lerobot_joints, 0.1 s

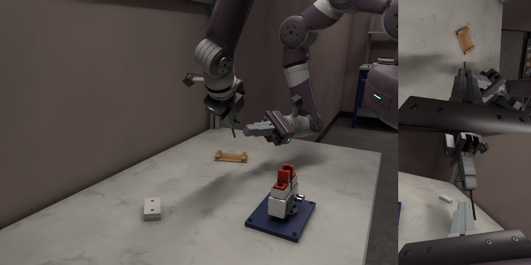R joints 24 65 47 87 -73 -99 130, 413 -115 136, 68 73 4, 61 -61 51, 0. L joints -16 47 15 95 77 41 103, 455 -70 171, -1 -66 -75, -41 -68 61, 4. Torso joints 858. Base. Camera 269 702 378, 32 -90 -29, -94 -33 0
{"right_j1.pos": 24.0, "right_j2.pos": 65.5, "right_j3.pos": 47.5, "right_j4.pos": 87.1, "right_j5.pos": -72.6, "right_j6.pos": -99.0, "right_j7.pos": 129.9, "right_grip.pos": 0, "left_j1.pos": -15.7, "left_j2.pos": 46.6, "left_j3.pos": 15.2, "left_j4.pos": 94.9, "left_j5.pos": 77.0, "left_j6.pos": 40.8, "left_j7.pos": 102.8, "left_grip.pos": 4, "t1.pos": 858.3, "forward.pos": 0.0, "left.pos": 0.0, "turn_left.pos": 0.0}

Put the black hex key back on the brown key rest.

{"right_j1.pos": 24.0, "right_j2.pos": 65.3, "right_j3.pos": 47.2, "right_j4.pos": 87.1, "right_j5.pos": -72.6, "right_j6.pos": -98.8, "right_j7.pos": 130.4, "right_grip.pos": 32, "left_j1.pos": -15.7, "left_j2.pos": 46.6, "left_j3.pos": 15.2, "left_j4.pos": 94.9, "left_j5.pos": 77.0, "left_j6.pos": 40.8, "left_j7.pos": 102.8, "left_grip.pos": 0, "t1.pos": 858.3, "forward.pos": 0.0, "left.pos": 0.0, "turn_left.pos": 0.0}
